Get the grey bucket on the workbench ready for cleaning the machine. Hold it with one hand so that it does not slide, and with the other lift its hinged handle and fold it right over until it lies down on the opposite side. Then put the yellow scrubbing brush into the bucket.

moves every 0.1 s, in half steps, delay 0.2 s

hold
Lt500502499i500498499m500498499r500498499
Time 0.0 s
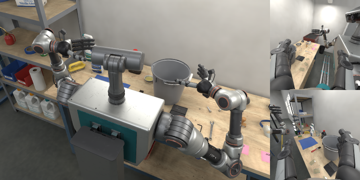C541 R575665476445507583583496555126t500425645i523574647m500574647r477574647e620738398 L449644494599507489489496401126t500576645i523426647m500426647r477426647e399720524

Lt500510494i500490495m500490495r500490495
Lt500519487i500480489m500480489r500480489
Lt500524482i500478486m500478486r500478486
Lt500520484i500480486m500480486r500480486
hold
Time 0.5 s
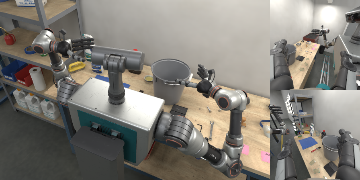C541 R575665476445507583583496555126t500425645i523574647m500574647r477574647e620738398 L449644494599507489489496401126t500586638i523413640m500413640r477413640e399720524

Li500494495m500494495r500494495
hold
hold
B500505506
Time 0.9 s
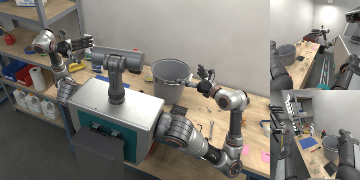C541 R575665476445507583583496555126t500425645i523574647m500574647r477574647e620738398 L449644494599507489489496401126t500602626i523398629m500398629r477398629e399720524

B500518520
B500532536
B501539543
B502535539
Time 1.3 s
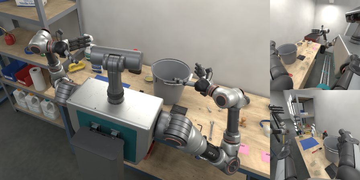C541 R570666480441506581581496559126t500425645i523574647m500574647r477574647e617738403 L444644493599508493494496400126t500603625i523398629m500398629r477398629e393720523

B502521523
hold
hold
hold
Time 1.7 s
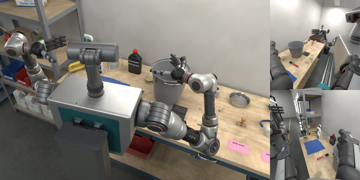C541 R544665497434508575575495566126t500425645i523574647m500574647r477574647e603738424 L416645497600506503503496400126t500603625i523398629m500398629r477398629e368720518

hold
hold
hold
hold
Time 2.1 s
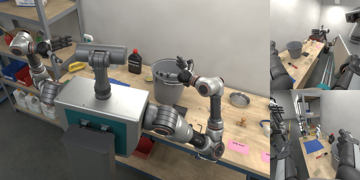C541 R551665493434506575575496566126t500425645i523574647m500574647r477574647e604738423 L424644494600508502503496400126t500603625i523398629m500398629r477398629e369720518

hold
hold
hold
hold
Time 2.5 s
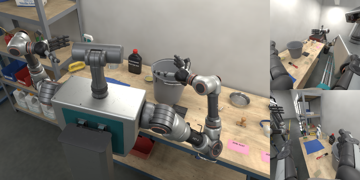C541 R550665494434507575575496566126t500425645i523574647m500574647r477574647e604738423 L422644495600507502503496400126t500603625i523398629m500398629r477398629e368720518

L496498507497502497500
L510488512496504496500e504504501
L526480522493508493500e507504501
L536474532490510490500e510508501
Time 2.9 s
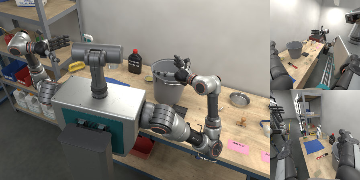C541 R549665494434507575575495566126t500425645i523574647m500574647r477574647e604738423 L422644496600506501502495400126t500603625i523398629m500398629r477398629e369720518

L544470544487510488500e516510504
L551472557483510483500e523514502
L563474570480510481500e527520501
L579480583477508481500e527520501
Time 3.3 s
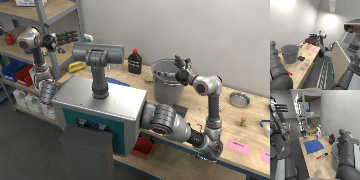C541 R550665494434507575575496566126t500425645i523574647m500574647r477574647e604738423 L431637504600498493493486401126t500603625i523398629m500398629r477398629e371721519

L599492594475504482500e528522499
L616510602474500484500e532526498
L629534606473496485500e534528493
L640560605473490488500e532530492
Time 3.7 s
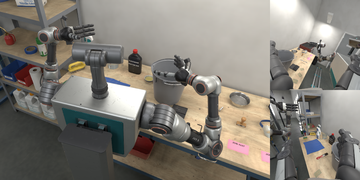C541 R549665494434507575575496566126t500425645i523574647m500574647r477574647e604738423 L450634523598484488484471406126t500603625i523398629m500398629r477398629e377724520

L650588598476486494500e532530489
L656614585479482499500e532530489
L656640571482480505500e529526486
L647660563490474510500e524520489
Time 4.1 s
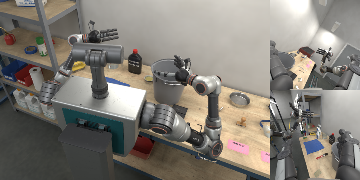C541 R549665494434507575575496566126t500425645i523574647m500574647r477574647e604738423 L482649546597476498487455412126t500603625i523398629m500398629r477398629e385730519

L630676557503470520500e515512495
L609688548512468525500e508504500
L584692536518470528500e506500500
L563688521525474529500e504500501
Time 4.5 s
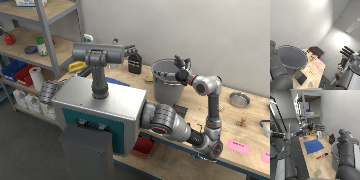C541 R550665494434507575575496566126t500425645i523574647m500574647r477574647e604738423 L514685560598486517508452413126t500603625i523398629m500398629r477398629e392735517

L545678507528478529500e503498503
L531664499528484529500e503494506
L515644495525488526500e503494506
L506622494523492522500e502496504
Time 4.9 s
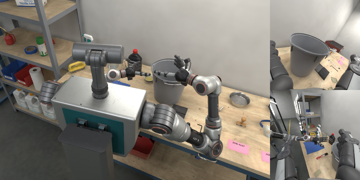C541 R549665494434507575575496566126t500425645i523574647m500574647r477574647e604738423 L527726563594501533532473409126t500603625i523398629m500398629r477398629e395737516

L500598494520494519500e503498503
L497574494516496515500e504504498
L497550494512498511500e503504497
L497526497e503502497
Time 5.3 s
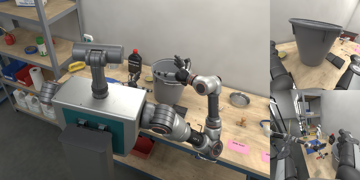C541 R549665494434507575575496566126t500425645i523574647m500574647r477574647e604738423 L528750561591509540540495409126t500603625i523398629m500398629r477398629e395736517

L500510500e500502497
Le501502499
hold
hold
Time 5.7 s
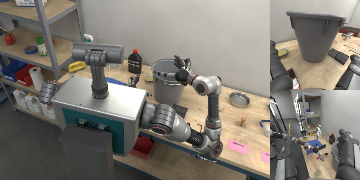C541 R549665494434507575575496566126t500425645i523574647m500574647r477574647e604738423 L528756561591510541541500409126t500603625i523398629m500398629r477398629e396737516

R506508506497500503500t500501500i500499500m500499500r500499500 L509508503
R516516512493502507500t500502500i500497500m500497500r500498500 L520518508501500499500
R530528523489504514500t500503501i500499500m500499500 L537532516503500497500
R540538533485504519500t500510504i500495502m500495502r500495502 L553546523503500497500
R551548540481504523500t500504500i500496500m500496500r500496500 L563554527501500496500
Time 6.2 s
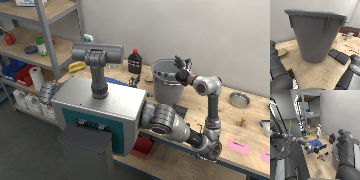C541 R551667496434507575575499566126t500426645i523572647m500572647r477573647e603739422 L530757562591510541541500409126t500603625i523398629m500398629r477398629e398734519

R556556545480506527500 L567556528501498496500
R558558547478506529500r500498499 L566550527501498499500
R559556545477506527500t500503498i500496499m500496499r500496499 L557540524501498499500
R559556545478506526500t500508499 L547528520
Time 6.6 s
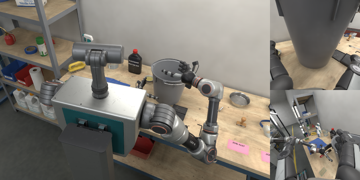C541 R562677504436506576575522562118t500432647i523567648m500567648r477567648e596746418 L543769567591505541541500409126t500603625i523398629m500398629r477398629e418729524

R559558548477508527500t500510499i500494499m500494499r500494499 L539516517
R558558549477508527500t500508500i500496500m500496500r500496500 L529508513
R556556548478506526500t500507500i500493500m500493500r500493500 L520504511
R558556547477506527500t500506500 L513502507
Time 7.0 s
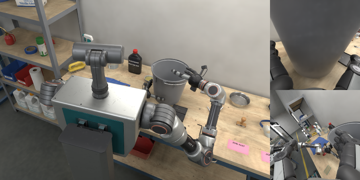C541 R575690515437505578570548553107t500438645i523562647m500562647r477563647e593748417 L554775572591503541541500409126t500603625i523398629m500398629r477398629e438727521

R558556547477508527500t500506500i500493500m500493500r500493500 L507500504500500500500
R558556547477508527500t500506500i500495500m500495500r500495500e499498524 L504500501
R559556548477508527500t500506500i500493500m500493500r500493500
R559556548478508526500t500506500
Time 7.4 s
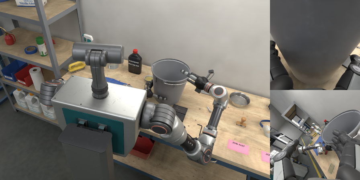C541 R588703526439506579559570540093t500445645i523556647m500556647r477556647e593748420 L558775574591504541541500409126t500603625i523398629m500398629r477398629e443725520

R559556548478508526500t500506500i500493500m500493500r500493500
R559556548477506527500t500507500
R558556547477506527500t500507500i500493500m500493500r500493500
R559556548475508526500t500507500
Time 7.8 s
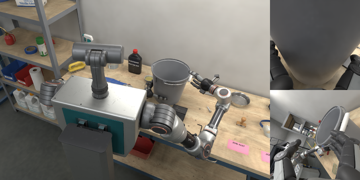C541 R602716537442506581543587524080t500451645i523549647m500549647r477549646e593747427 L558775574591504541541500409126t500603625i523398629m500398629r477398629e444725520

R558554547475508526500t500506499i500493500m500493500r500493500
R552548541479506525500t500506499
R543540536482506519500t500504500i500495500m500495500r500495500
R532528525488506513500t500505500i500495500m500495500r500495500
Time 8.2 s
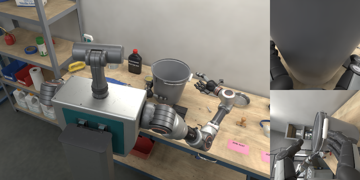C541 R615729547443509582523597506067t500458645i523542647m500542647r477542646e596741437 L558775574591504541541500409126t500603625i523398629m500398629r477398629e444725520

R520516516492504509500i500495500m500495500r500495500
R509508508t500506499i500497500m500497500r500497500
Rt500502500
Rt500506500i500497500m500497500r500497500
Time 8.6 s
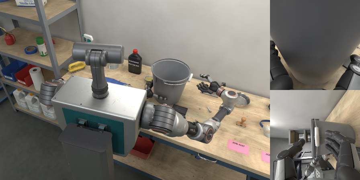C541 R622736553444509582511599496056t500463645i523536647m500536647r477536647e598736444 L558776574591504541541500409126t500603625i523398629m500398629r477398629e444725520

Rt500499500i500499500m500499500r500499500
Lt500497503i500503502m500503502r500503502
Lt500494505i500506504m500506504r500506504
hold
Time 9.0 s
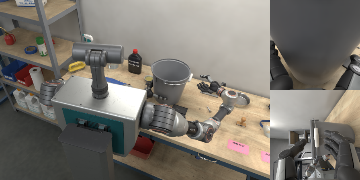C541 R622736553444510583511599495050t500466645i523534647m500534647r477534647e598736445 L558775574591504541541500409126t500603625i523398629m500398629r477398629e444725520

Lt500495505i500499500m500505503r500505503
Lt500501500m500505503r500505503
Lm500501501r500505503
Lt500501499i500499499m500499500r500505503
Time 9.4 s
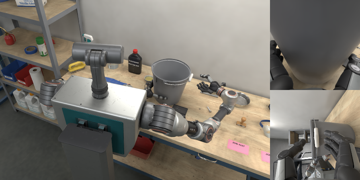C541 R622736553444510583511599495052t500464645i523534647m500534647r477534647e598736444 L558775574591504541541500409126t500598629i523400630m500404633r477404633e444725520

Lm500499499
Lt500495504m500501500r500499499
Lt500494505
Lt500494504
Li500501501m500501501r500501501
R497504506 Li500502501m500502501
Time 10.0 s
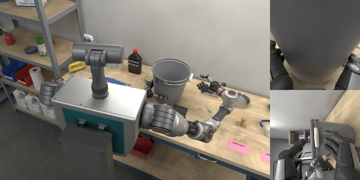C541 R622736553444510583511599495052t500464645i523534647m500534647r477534647e598736444 L558775573591504541541500409126t500598630i523398629m500404633r477407634e444725520

R490508513500498503500 Lm500503502
R479514522500496503500 Lt500499501
R474516528500496503500
R471512530502496504500
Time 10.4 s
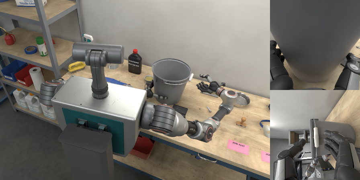C541 R621737555444509582510599496052t500464645i523534647m500534647r477534647e598736446 L558775573591504541541500409126t500595632i523400630m500405633r477407634e444725520

R468508528502496504500 Lr500501500
R475494520500498500500 Lm500503502
R483478512
R490464505497500494500
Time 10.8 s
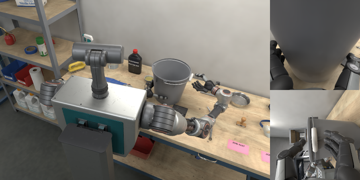C541 R614739561441507580507600497052t500464645i523534647m500534647r477534647e595736451 L558775574591504541541500409126t500595631i523401631m500405633r477407635e444725520

R494454503494500489500e510494495
R494446503494502483500t500501500i500499500m500499500r500499500
R490440505492502479500t500502500i500497500m500497500r500499500
R483442506491502475500i500499500m500499500
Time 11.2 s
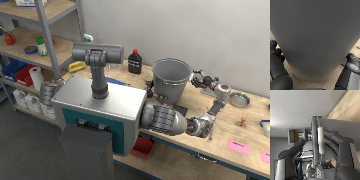C541 R612732563441512580512599494052t500464645i523534647m500534647r477535647e596735451 L558775574591504541541500409126t500595631i523401631m500405633r477408634e443726520

R478448512488502472500t500505500i500498500m500498500r500497500
R471460516485500469500t500505499i500498499m500498499
R468470519484500468500t500506499i500497499m500497499r500495499
R465478522485498466500t500506499i500496499m500496499
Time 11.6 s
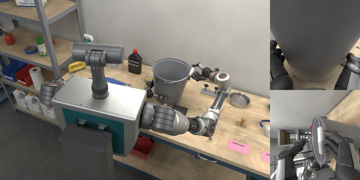C541 R608720564447529579531594487049t500466645i523532647m500532647r477535647e601730449 L558775574591504541541500409126t500595632i523401631m500405633r477408634e443726520

R462482525485496466500t500504500i500497500m500497500r500496500
R464482524485498466500t500505499i500497500m500496500r500496500
R464480521486500468500t500501500i500499500m500498500r500498500
R464476518488502466500t500502500i500498500m500498500r500498500
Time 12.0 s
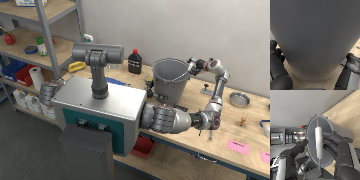C541 R601715569456551574554581477040t500472644i523529646m500530646r477530646e606721454 L558775574591504541541500409126t500595632i523401631m500405633r477408634e443726520

R464474515489504465500t500502500i500498500e498464531
R464474515492504465500t500505500i500495500m500496500r500496500
R465474516492504465500t500505499i500495500m500495500r500496500 Lm500503502r500501501
R465476516493504463500t500505500i500495500r500496500
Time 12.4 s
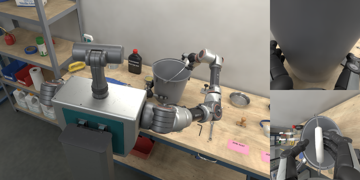C541 R593711573473567569572562469035t500475644i523528646m500527646r477528646e607712460 L558775574591504541541500409126t500595632i523401631m500405633r477408634e444726520

R462480517493504463500t500505499i500495499m500496499r500496499
R459484517492504465500i500495499m500496499r500496499
R459486517492504465500t500504500i500495500m500496500r500496500
R459490517493502463500t500503500i500496500m500497500r500497500
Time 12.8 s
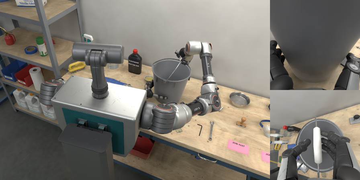C541 R585706577495575566585537464025t500480643i523523646m500522646r477523646e605704468 L558775574591504541541500409126t500595632i523401631m500405633r477408635e444725519

R459494517491500463500t500503500i500497500m500497500r500497500
R458496518489500465500t500503500i500496500m500497500r500497500
R457498520491500463500t500503500m500497500r500497500 Lr500502501
R454504520489500465500t500503499i500497499m500497500r500497500e463452542
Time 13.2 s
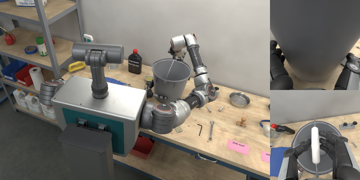C541 R577704581518577561591510461017t500483643i523519646m500518645r477519645e599696478 L558775574591504541541500409126t500595632i523401631m500405633r477408635e444725519

R454508520489500468500t500495502i500501501m500502501r500501501e464436541
R452514521489500468500t500494502i500502501e456440541 Lm500503502
R448520523489500471500t500491503i500504501m500504501r500503501e442450544
R445526520488500472500t500495501e435450543
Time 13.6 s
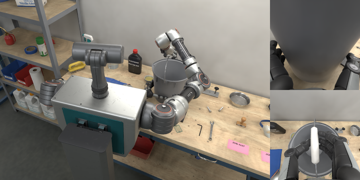C541 R567705585538574555590482461013t500485643i523517646m500516645r477517646e591685487 L558776574591504541541500409126t500595632i523401631m500406634r477409635e444725519

R448528517488500472500t500496500i500503500m500503500r500503500e433456541
R454526511488500472500t500495500i500505500m500506500r500506500e430468536
R459524505488500472500t500498500i500502500m500503500r500503500e431474529 Lr500499500
R466522504488500472500t500493500i500507500m500507500r500507500e431478526
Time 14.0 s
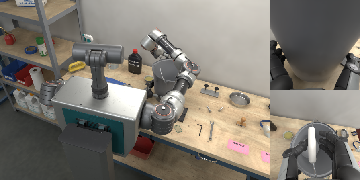C541 R556710589555568549583459464024t500478645i523520647m500520646r477519647e577675496 L558776574591504541541500409126t500595632i523401631m500406634r477409635e443726520

R472522504488500475500t500497500i500503500m500503500r500502500e435486522
R473524505490500479500t500492500i500507500m500507500r500507500e438488516 Lt500498501r500501500
R476530505491500480500t500497500i500502500m500502500r500502500e438498516
R480534506494500483500t500491499i500507500m500507500r500507500e447512513
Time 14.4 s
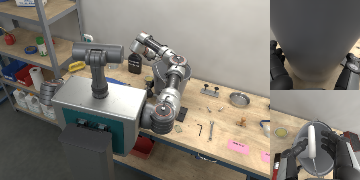C541 R548715591569559543572439468036t500472645i523526647m500526646r477525647e562670502 L558775574591503541541500409126t500595632i523401631m500407634r477408635e444725519

R485538507495500487500t500495499i500502500m500502500r500503500e452516510
R489542506495500490500t500490499i500507500m500507500r500507500e462522508
R493544502497498494500t500487499i500510500m500510500r500510500e475526504 Le501498501
R497546500499498499500t500488499m500509500
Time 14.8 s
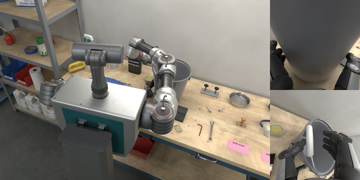C541 R544723592576551540563428472048t500465645i523531647m500531646r477531647e549672504 L558775573591504541541500409126t500594632i523401631m500407634r477409635e444726520

R499544501t500491500 Lt500497502m500500499
R500534500500500500500t500495500 Lt500498502
R501530499t500499500
R501522499t500504501 Lm500499500
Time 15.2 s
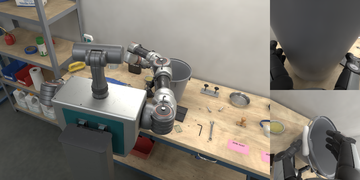C541 R543732592577550540562426473069t500453644i523540647m500539646r477540647e545677505 L558775574591504541541500409126t500594632i523401631m500407635r477409635e444725520

R500514500t500506501 Li500500501
Lt500498502i500501501
R500502500t500504500
Lm500501500
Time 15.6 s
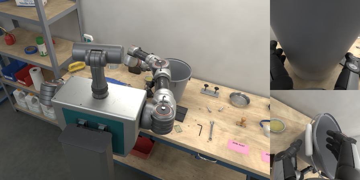C541 R543737592577550540561426473068t500454645i523541647m500540646r477540647e544680505 L558775573591504541541500409126t500593633i523400630m500407634r477409635e444725520

R500500500 L500500500t500497502i500501500m500502501r500501501
hold
Lt500497502i500501501m500502501r500502502
hold
Li500501501
Rt500499500i500502500m500502500r500502500 Lt500498501i500501500
R499500501 Lt500499500i500500499m500500501r500500499
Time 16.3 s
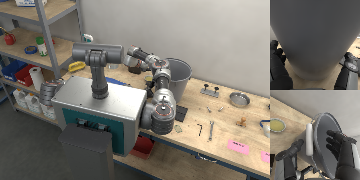C541 R543738592577550540562426473065t500458645i523541647m500540646r477540647e544681505 L558775573591504541541500409126t500592635i523403632m500408635r477410637e444725520

R494498503t500496500i500504500m500504500r500504500 Lt500501499i500498498m500499499r500499499
R489496503t500495500i500505500m500505500r500505500 L499500499t500502499i500496498m500498499r500498498
R485490505t500496500i500503500m500503500r500503500 L494500497t500503498i500495497m500497498r500497498
R480480503t500494500i500506500m500506500r500506500 L486498495t500505496m500495498r500494497
R477464501t500496500i500503500m500503500r500503500 L477494489t500510491m500492495r500490494
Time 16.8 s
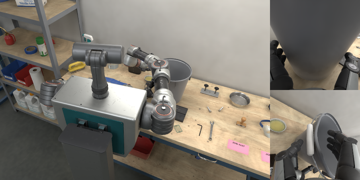C541 R542737593577550540562426473071t500455645i523544647m500543646r477544647e542680505 L558775573591504541541500409126t500593634i523402631m500407634r477410636e443725520

R479446493t500495500i500505500m500505500r500505500 L467486485t500508492i500499499r500491494
R484432485 L457476481i500499499m500496497r500494496
R495422476501500501500 L451466479
R503424465502498504500e545430493 L447460480500502500500t500500501i500501501m500501501r500499500
